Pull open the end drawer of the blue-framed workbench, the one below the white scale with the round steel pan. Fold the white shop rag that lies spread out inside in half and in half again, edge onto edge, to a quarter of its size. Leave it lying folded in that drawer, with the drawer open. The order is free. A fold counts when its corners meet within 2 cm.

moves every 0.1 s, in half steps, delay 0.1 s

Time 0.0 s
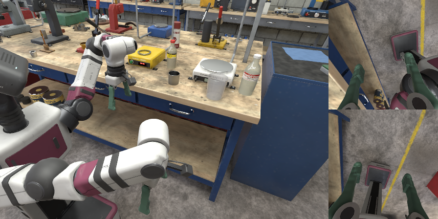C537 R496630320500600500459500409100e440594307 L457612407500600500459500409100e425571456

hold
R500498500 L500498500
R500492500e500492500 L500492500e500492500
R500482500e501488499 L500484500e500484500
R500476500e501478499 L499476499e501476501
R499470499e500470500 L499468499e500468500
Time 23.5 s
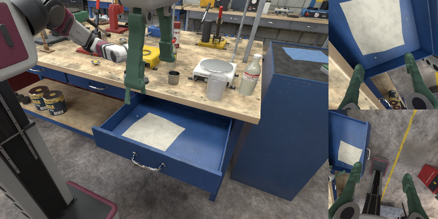C537 R496538320500600500459500409100e440502307 L469623432500600500444500417100e416571465

R500544500e500544500 L500544500e497546497
R497540500e500540500 L499540501e497542500
R497540500e500540500 L499540501e497542500
R497540500e500540500 L500540500e499542499
R500540500e500540500 L500540500e500542500
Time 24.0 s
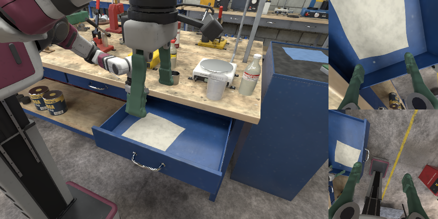C537 R496550320500600500459500409100e441515306 L469636432500600500444500417100e416584463

R500540500e500540500 L500538500e500540500
R499538499e500538500 L500538500e499538501
R499540499e500540500 L499538499e499540501
R497540500e500542500 L499540499e499542499
R499542501e500542500 L500540500e500542500
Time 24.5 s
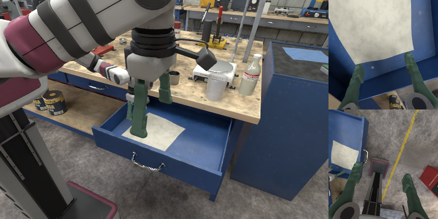C537 R496562320500600500459500409100e441528306 L469648432500600500444500417100e416597463

R500538500e500538500 L500538500e500538503
R500528500e496524504 L500528500e504526510
R499516499e494508506 L500516500e506514511
hold
hold
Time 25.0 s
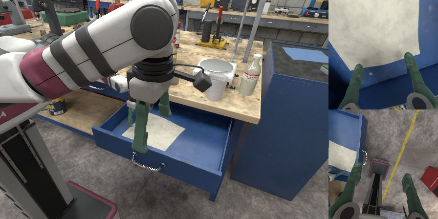C537 R496570320500600500459500409100e440534307 L469656432500600500444500417100e417603465

hold
hold
hold
L506520503
L510536507
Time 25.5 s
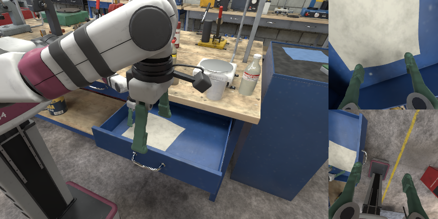C537 R496570320500600500459500409100e440534307 L469656432500600500444500417100e416605464

L508538506
L504532504
L503524503501498499500
L501518501
L500510500
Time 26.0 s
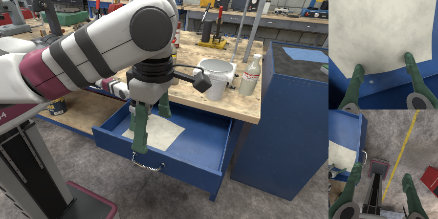C537 R496570320500600500459500409100e440534307 L471665433500600500445500417100e414611458

L499504499
hold
R501500501 L499504501
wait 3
L499506501
hold
hold
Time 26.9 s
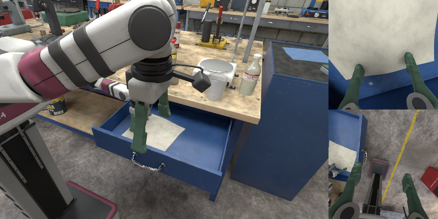C537 R495570320500600500459500409100e440534307 L471665433500600500445500416100e414612457

L506506494
L517506486
L533506476
L547506465500496500500
L553506460500492500500
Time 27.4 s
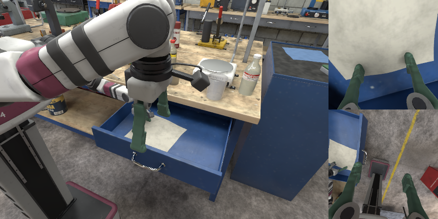C537 R495569320500600500459500409100e440534307 L476665429500600500445500416100e417615453

L554506458500490500500
L554506458500490500500
L556506457500492500500
L556506457500492500500
L554504458500492500500
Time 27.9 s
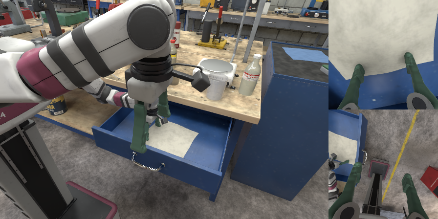C537 R495569320500600500459500409100e440534307 L492665417500600500453500412100e434623434

L554506458500492500500
L554506458500492500500
L551506458499492499500
L550506460
L549506461
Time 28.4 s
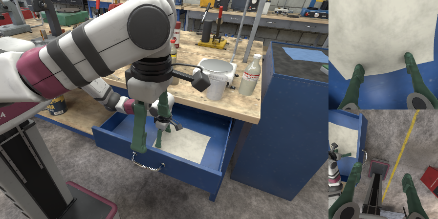C537 R495569320500600500459500409100e440534307 L504665407500600500459500409100e445622423

L547506462500500500500
L537506472
L519506487
hold
hold
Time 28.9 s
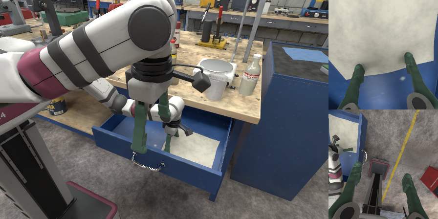C537 R495570320500600500459500409100e440534307 L513665401500600500459500409100e453619413

L501506499
L501510499
L500512500499500499500
L500514500
L501516499
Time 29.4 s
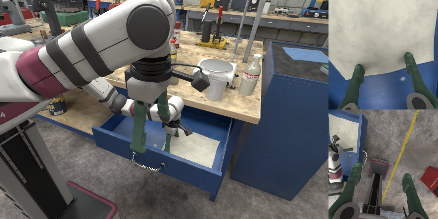C537 R495569320500600500459500409100e440534307 L513665401501600500459500409100e453619413

L509516497
L514516495
L518516493
L520516492
L520516492
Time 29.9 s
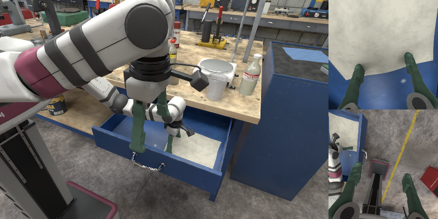C537 R495569320500600500459500409100e440534307 L515665400501600500459500409100e455617412

L518516490
L518516490
L520516492
L520516492
L520516492
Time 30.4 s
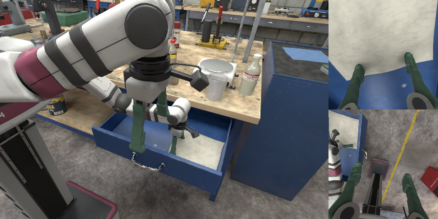C537 R495569320500600500459500409100e440534307 L520665397501600500458500409100e460614408

hold
hold
L503516500
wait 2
L503518500501498501500
L503520500
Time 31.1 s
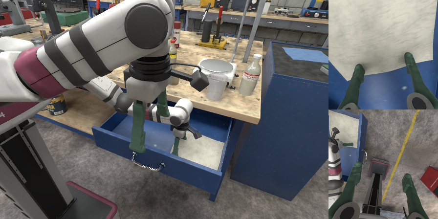C537 R495569320500600500459500409100e440534307 L522665397501600500459500409100e461613407

L506522497
L510522496
L514522495
L517522495
L516524496
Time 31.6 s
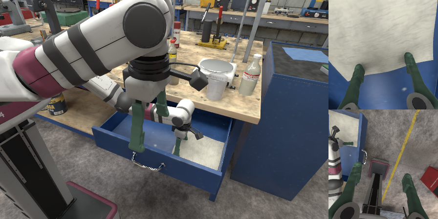C537 R494569320501600500459500409100e440534307 L523665396500600500459500409099e463611405

L514524495
L513522496
L514522495
hold
hold
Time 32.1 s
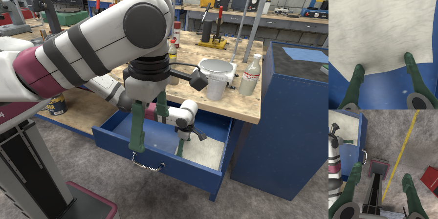C537 R494569320501600500459500409100e440534307 L526665394500600500459500409099e466608402

hold
L494520506
L477516511
L462514518
L453512523
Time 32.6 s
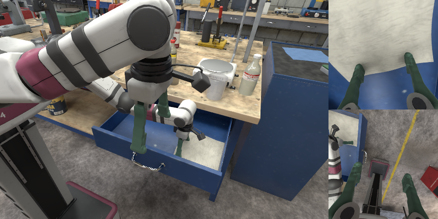C537 R495570320500600500459500409100e440534307 L524665395501600500459500409099e464610404

R500500503 L446512528
L439510532
L436510532
L436510532
L435510530501500504500
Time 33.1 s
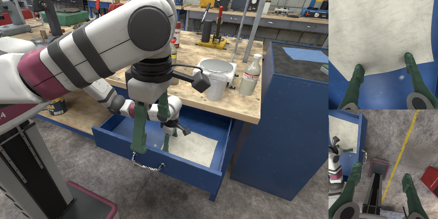C537 R495570320500600500459500409100e440534307 L509665402501600500459500409100e451620414

L435510528
L449510522
L474508514
hold
R504502501
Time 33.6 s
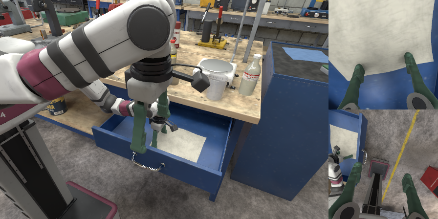C537 R495570320500600500459500409100e440534307 L498665406500600500459500409100e440625422

hold
hold
L503486500
L510472499499500501500
L537472492491500503500
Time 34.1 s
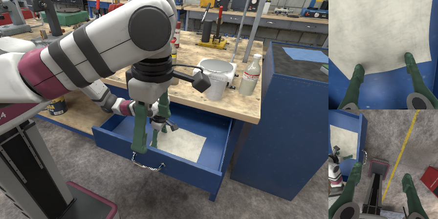C537 R496570320500600500459500409100e440534307 L499663406499600500459500409100e442624423

L561480482486500505500
L571488478489500506500
L571494478493500504500
L565500481496500501500
L558504482
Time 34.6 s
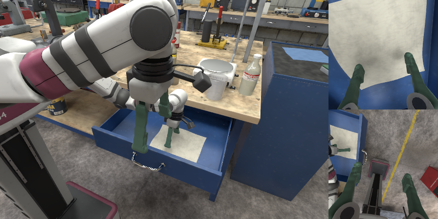C537 R496570320500600500459500409100e440534307 L517660401494599491459489409100e459613417

L547510485
L537514489
L520520495
L507522499
L500514500
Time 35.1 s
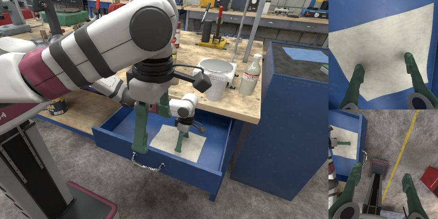C537 R496570320500600500459500409100e440534307 L525664399494599491459489409100e466608410

hold
hold
hold
L497508500
L497510500
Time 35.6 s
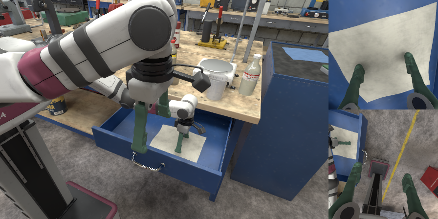C537 R495570320500600500459500409100e440534307 L525664399496600491459491409100e466608409

hold
L497512500
L496512496
L492512486
L488512476
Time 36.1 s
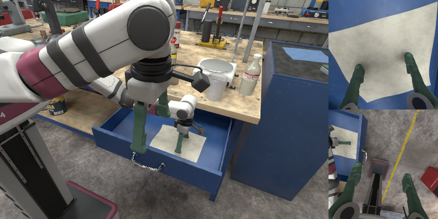C537 R495570320500600500459500409100e440534307 L525664399497600492459492409100e466608409

L485512473
L485510473
L486510474
R503500500 L488510476494502503500
L486510474
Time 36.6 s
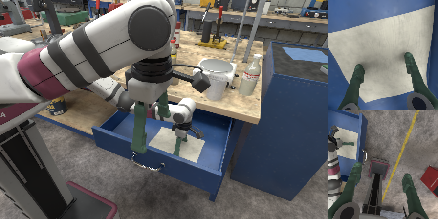C537 R495570320500600500459500409100e440534307 L522664393497600493459492409100e463611406

L485510473
L486510474
L488510479
hold
hold
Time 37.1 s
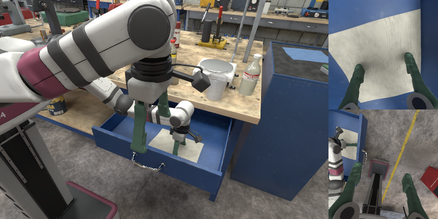C537 R495570320500600500459500409100e440534307 L520664387497600492459492409100e461613403

hold
L496514496497500503500
L496518496503498500500
L496522496506498500500
L496522496506500500500
L496522496503500500500
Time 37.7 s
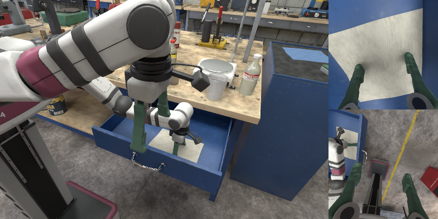C537 R495569320500600500459500409100e440534307 L520665387499600498459498409100e460613400

hold
hold
L496520499
hold
L496522499
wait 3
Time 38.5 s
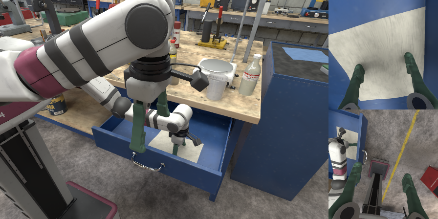C537 R495569320500600500459500409100e440534307 L520665387501600500459500409100e460613400

L496522499496500504490
L496522499496500504490
L496522499496500504490
hold
L496524499496500504490
L496524499496500504490
L496524499496500504490
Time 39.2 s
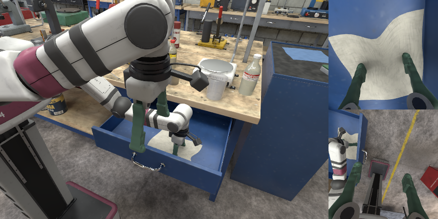C537 R495569320500600500459500409100e440534307 L520665387501600500459500409090e460613400

L496524499496500504490
L496526499496500504490
L496524499496500504490
L494524497497500506490
L494524497497500506490
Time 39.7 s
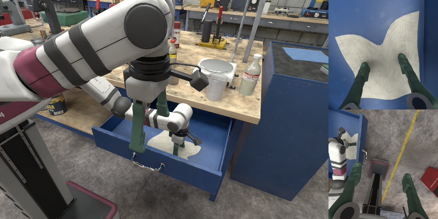C537 R495569320500600500459500409100e440534307 L520665387501600500459500409068e460613400

L496524499496500504490
L496524499496500504490
hold
L494524497496500504496
L494522497
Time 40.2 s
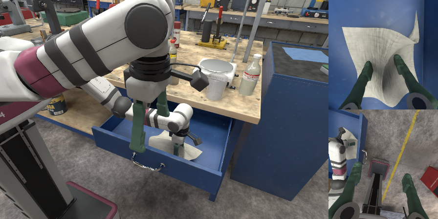C537 R495569320500600500459500409100e440534307 L520665387500600500459500409052e461613400

hold
hold
hold
L500508500499500501500
L496512499496500499500
L496514499490498487500
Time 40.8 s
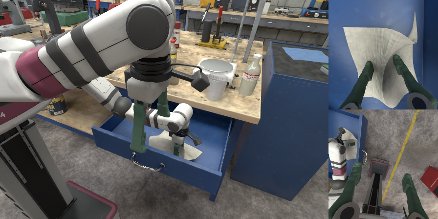C537 R495570320500600500459500409100e440534307 L520664387501600500459500409048e460613400

L496514499485498476500
L497514497482500470500
L500516497481500469500
L501516496481500469500
L503516497483500472500
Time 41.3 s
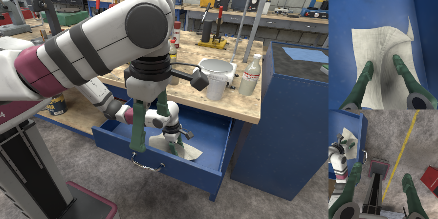C537 R495569320500600500459500409100e440533307 L520664387527596488459500409048e449622407

L503518497489500483500
L501518499
L501518499496500501500
hold
hold
L501512499
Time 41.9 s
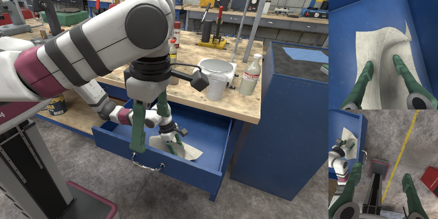C537 R495569320500600500459500409100e440534307 L520664387538591482459499409048e441626411

L501508499
hold
hold
hold
L499502499
R503502500 L499498499
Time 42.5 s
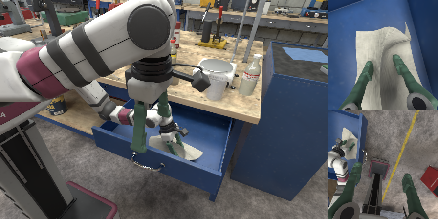C537 R495569320500600500459500409100e440534307 L520664386538591482459499409048e441626411

L500498500
L500498500
hold
hold
hold
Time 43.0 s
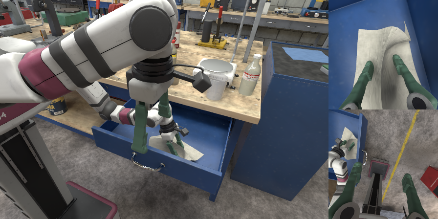C537 R496570320500600500459500409100e440534307 L520663386537591481459498409048e442626411

L506500497501500499460
L510500493504500496460
L507500493503500497460
hold
L500500500500500500460
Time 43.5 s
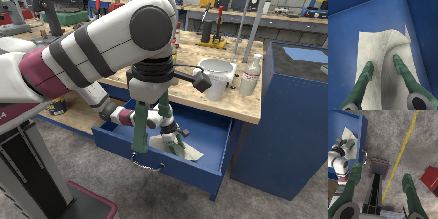C537 R496570320500600500459500409100e440534307 L522663385538591483459500409047e442626410

L499500501500500500460
hold
hold
hold
hold
